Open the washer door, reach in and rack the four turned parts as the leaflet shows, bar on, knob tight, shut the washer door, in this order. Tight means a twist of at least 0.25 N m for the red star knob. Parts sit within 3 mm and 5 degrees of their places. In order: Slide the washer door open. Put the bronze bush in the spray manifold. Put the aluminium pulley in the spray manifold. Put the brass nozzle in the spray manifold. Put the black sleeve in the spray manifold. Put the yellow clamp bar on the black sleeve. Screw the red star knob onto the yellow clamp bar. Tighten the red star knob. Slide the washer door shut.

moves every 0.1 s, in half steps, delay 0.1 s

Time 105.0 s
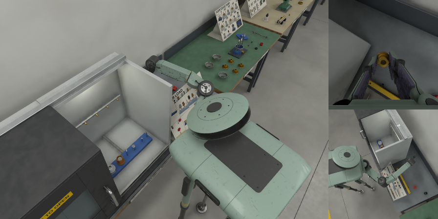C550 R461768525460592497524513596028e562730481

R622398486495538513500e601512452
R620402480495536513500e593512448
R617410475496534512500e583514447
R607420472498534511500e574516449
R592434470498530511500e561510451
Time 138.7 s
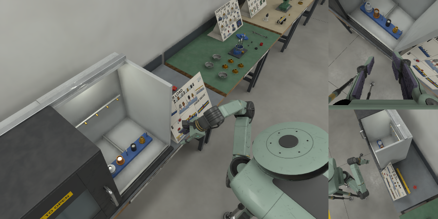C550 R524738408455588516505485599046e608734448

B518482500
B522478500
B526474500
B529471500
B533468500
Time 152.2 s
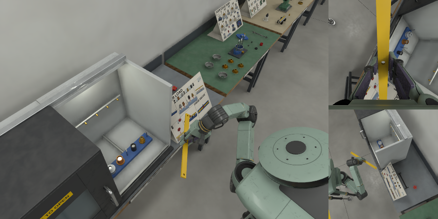C550 R526737398452588501413452514023e612738444

B493506500
hold
hold
hold
hold
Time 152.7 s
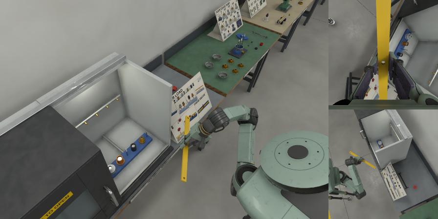C550 R526737396452588501413452514023e612738440

hold
hold
hold
R477516502495510496500
R449532504489522491500
R424548507483530485500
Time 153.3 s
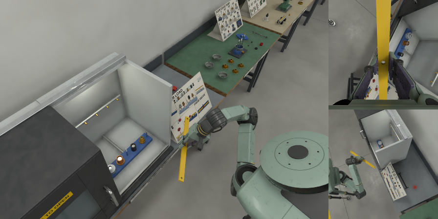C550 R523739396454589501413454519023e611738440

R412554507481536484500
R406560509481540484500
R404560509484542484500e414488496
R402560507484542484500e398510500
R403560504485540486500
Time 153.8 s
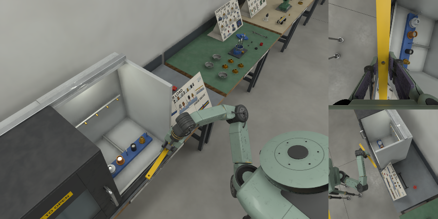C550 R500754398469595500420474554023e595731438

R405560507487540485500e408504486
R409556512491538484500e398522486
R406554522496536481500e387526478
R405552532502530479500
R405546542507522478500
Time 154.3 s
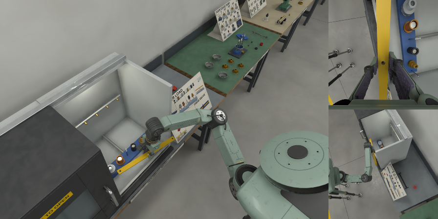C550 R476769402485599500440491579023e568736435

R407542548510510479500
R411534550506492484500
R412530552502478489500e409516439
R424524545498468494500
R439520535497466500500
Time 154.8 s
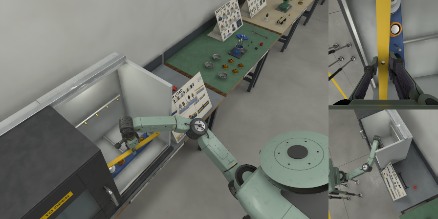C550 R452779414501600503437499577023e541739421

R455522526497472502500
R468522520497482502500
R484514511
R495506503500496503500
hold
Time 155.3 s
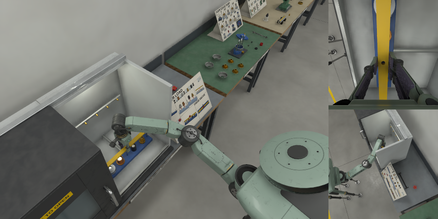C550 R444784419501600500424501565023e531744412

hold
R498510501
R497522502
R497530502
R498532501
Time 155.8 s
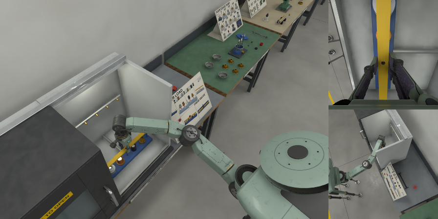C550 R443787420500600500424500565023e532745414

R500532500
R503528500
R501516502
hold
hold
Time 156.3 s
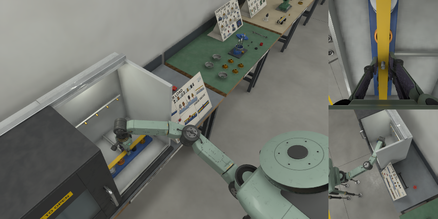C550 R443794420500600500424500565023e533748416

R500500500500500497516
hold
hold
hold
hold
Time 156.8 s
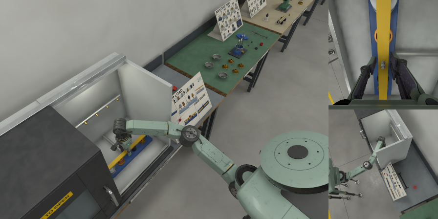C550 R443794420501600500424501565039e532748415

hold
R500496500
R501476502
R503452500500500500527
R506438498501502502500
R513438494502504503500
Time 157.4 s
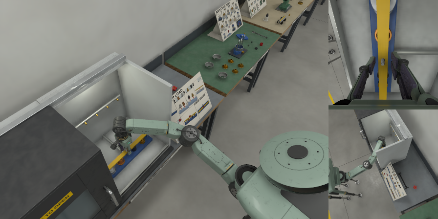C550 R444789420501600500424501565041e531746414

R538442488505508507500
R565446481507514510500
R584448481508518511500
R588454480508518511500
R592456482505520514500
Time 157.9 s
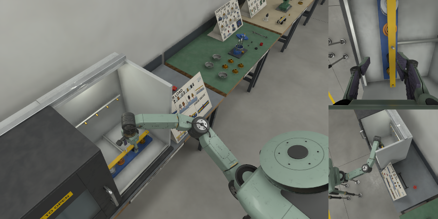C550 R455774417494600506430491571066e546736423

R599454485503522515500
R605452493500522514500e601496544
R601454498498522514500e596510540
R599456506493522515500
R603454511490522514500
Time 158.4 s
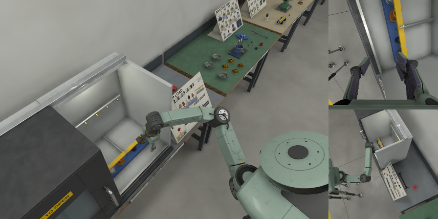C550 R480762413481598511447480582066e573731434

R605452517488522514500
R601452522486522515500
R597452527485522513500
R594450530484522511500e603510497
R593448533484522511500e601510491
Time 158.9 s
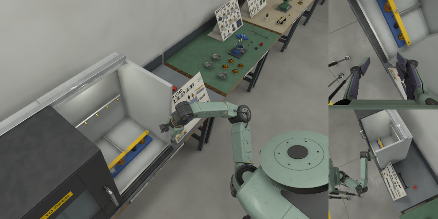C550 R506750418469595507467482593066e602733438

R589450533485522513500
R574458529488518511500
R555468523492514506500
R531482513494508502500
R509494503497504500500
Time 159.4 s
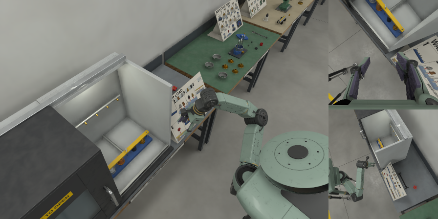C550 R527738425460592503485490598066e623736436

hold
hold
hold
B503497500
B508493500
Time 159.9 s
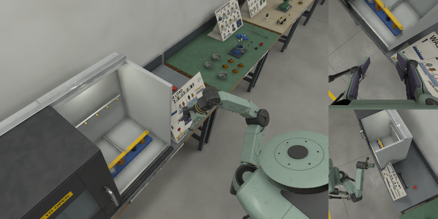C550 R528738426461592502486492599066e623736436

B515487500
R501502504 B521482500
B527476500
B531472501
B536468501
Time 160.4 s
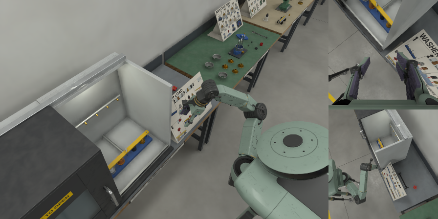C550 R528738439461592502486491599066e623736447

B540464500
B544461500
B547459500
B548457501
B549456501
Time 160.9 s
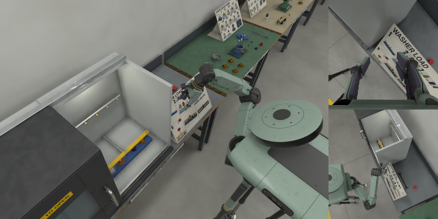C550 R528738469461592502486492599066e623736475

B550456501
B550456500
B550456500
B548457500
B546460501
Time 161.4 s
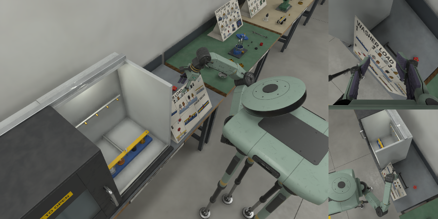C550 R528738503461592502486492599066e623736509

B541463501
B538466501
B534470500
B529475500
B524479500
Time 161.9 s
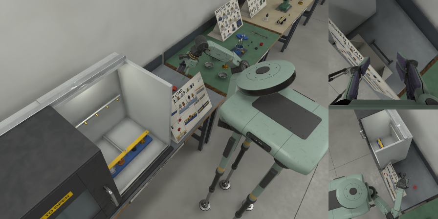C550 R528738530461592502486492599066e623736538

B518484500
B512489500
hold
hold
hold
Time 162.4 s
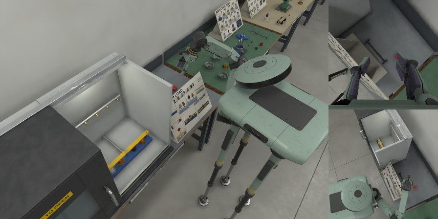C550 R528738539461592502486492599066e623736549

hold
hold
hold
hold
R496526515498504494500
R493554532496508491500
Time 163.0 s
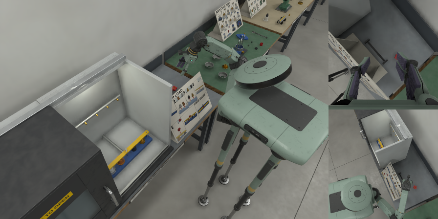C550 R528738538461592502486492599066e623736549

R487578548494512485500
R485590556495514482500
R484598557495514479500
R484596557496514481500
R485598559496516481500
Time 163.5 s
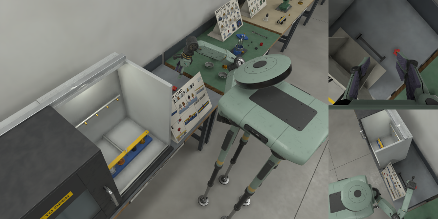C550 R524757550474596501495498600066e620741551

R488598560498516482500
R488598560498516482500
R486598558499516481500
R484598555499514481500
R486596551499512484500
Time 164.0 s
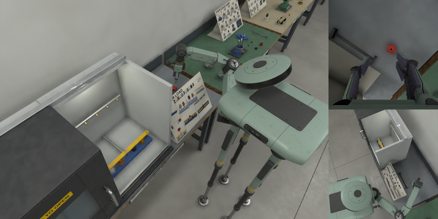C550 R521783565491600500509501600066e613747555

R492584537500510490500
R495564521501506494500
R497536507
hold
hold
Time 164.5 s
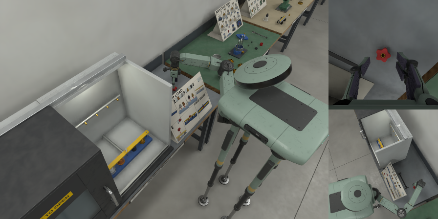C550 R519802573500600499516501599066e607753558

hold
hold
R502516499500504500500
R503532498500508500500
R502546499500508500500
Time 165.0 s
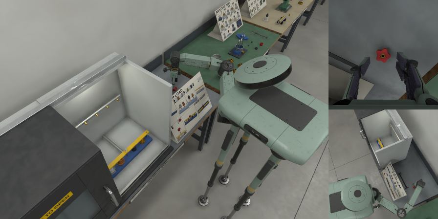C550 R519803573500600500517500599066e607754558

R500546500500506500500
R500542500
R500532500
R500518500
hold
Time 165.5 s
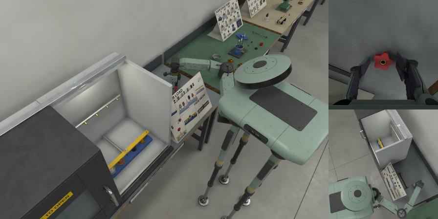C550 R519813573500600500521500598066e608759558

hold
R500500500500500500460
R500500500500500500460
R500500500500500500460
R500500500500500500460
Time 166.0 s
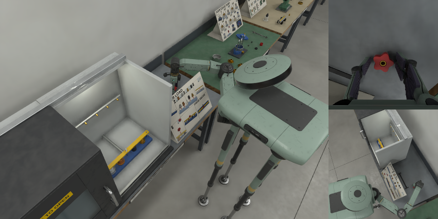C550 R519814573500600500521500598060e608759559

R500500500500500500460
R500500500500500500460
R500500500500500500490
R500500500500500500490
R500496500500500500490
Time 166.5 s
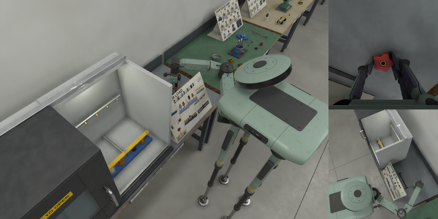C550 R519814573500600500521500598043e608759559

R500482500e500500500
R500464500
R500458500
R500462500
R499478498
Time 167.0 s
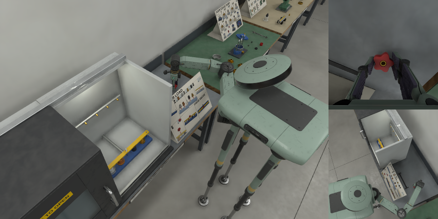C550 R519807573500600500521500598043e608757558

hold
hold
hold
hold
R511472495506482505500
R521440488511462512500
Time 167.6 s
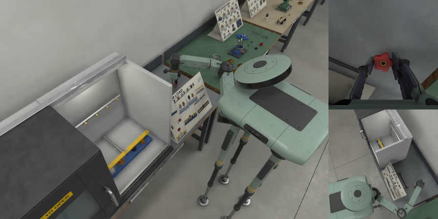C550 R519805573500600500520500598043e607756558

R529410482516446516500
R531400478517438515500
R533394475521434512500
R533394475521436510500
R532390473523438509500
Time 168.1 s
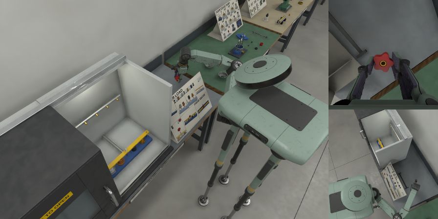C550 R527781568484598512470483594043e621750554

R531392474521442505500
R530392472521446502500
R531392471520448501500e528452471
R530390470522450500500e525446469
R528392471519454499500
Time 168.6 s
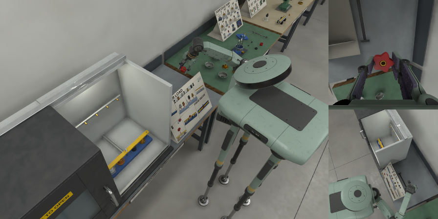C550 R535753560472594520430465563043e631741548

R520414476515464497500
R515436483511474498500
R508466490506486498500
hold
hold
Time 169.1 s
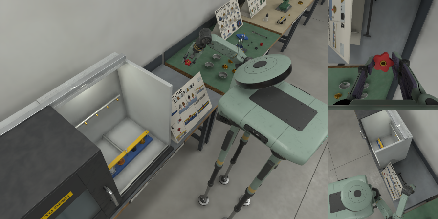C550 R540736555467592523417461540043e632734544

hold
hold
B498502500
B494506500
B489511500
B485516500
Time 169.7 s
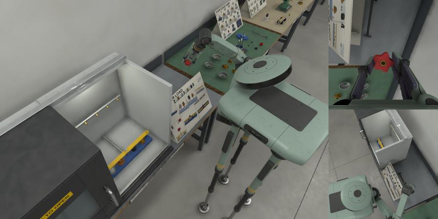C550 R539736555467592522417461540043e632734543

B481520500
B477524500
B474528500
B471531500
B468535501
